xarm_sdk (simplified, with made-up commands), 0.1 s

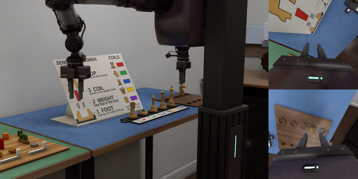R 490 -478 82, 0 0 -100, 46 -89 0, 42. L 360 326 127, 0 0 -100, -87 -50 0, 28. Base. Camera -912 1190 429, 72 -67 -18, -68 -73 0
right.set_servo_cartesian([489.8, -478.2, 82.3, -179.9, 0.0, 27.7])
right.set_gripper_position(321)
left.set_servo_cartesian([359.7, 326.3, 126.7, 179.8, -0.2, -59.9])
left.set_gripper_position(217)
base.move(0.0, 0.0, 0.0)

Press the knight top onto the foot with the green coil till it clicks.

right.set_servo_cartesian([489.5, -477.2, 54.3, -179.9, 0.1, 27.7])
left.set_servo_cartesian([360.0, 326.2, 126.6, 179.9, -0.2, -59.9])
base.move(0.3, -0.2, 0.0)
